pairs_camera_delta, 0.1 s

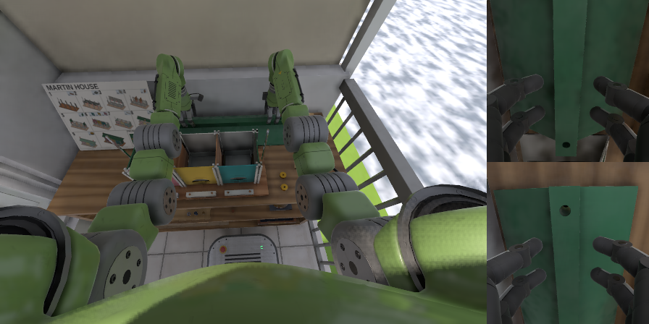R 135 -225 797, 0 50 87, 5 86 -50, 50, tips 19 -33 147, 18 33 147, -18 32 146, -18 -33 147. L -259 -207 792, 0 50 87, 5 86 -50, 50, tips 19 33 146, 18 -33 147, -18 -33 147, -18 33 147. Base. Camera 676, 0 -50 -87

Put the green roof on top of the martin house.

R: position x=+1 y=+6 z=+12 rotation rx=+0.3 ry=-0.3 rz=+0.1 grip=+1 thumb thumb_x=+0 thumb_y=+0 thumb_z=+0 index index_x=+0 index_y=-1 index_z=+0 middle middle_x=+0 middle_y=+0 middle_z=+0 ring ring_x=+0 ring_y=-1 ring_z=+0 | L: position x=+0 y=+6 z=+11 rotation rx=+0.1 ry=+0.0 rz=+0.0 grip=-1 thumb thumb_x=+0 thumb_y=-1 thumb_z=+0 index index_x=+0 index_y=+0 index_z=+0 middle middle_x=+0 middle_y=+0 middle_z=+0 ring ring_x=+0 ring_y=-1 ring_z=+0 | base forward=+0 left=+0 turn_left=+0.0
